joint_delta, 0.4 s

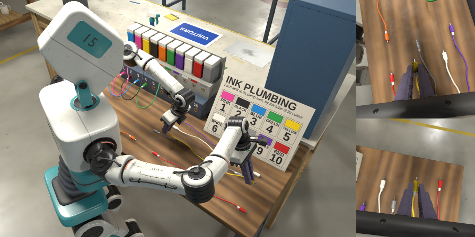R joints 115 55 -115 91 -98 89 -80, 532 -428 90, 15 -34 -93, -92 -40 -1, 13. L joints 116 -13 -112 72 -55 96 1, 386 -32 91, -10 36 -93, 96 29 0, 13. Torso joints 330. Base. Camera -101 -869 1071, 40 61 -69, 85 -52 3

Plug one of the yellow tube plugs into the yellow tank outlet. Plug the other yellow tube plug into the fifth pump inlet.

R563492546560543574476487 L566563553559481552380487 B500500500
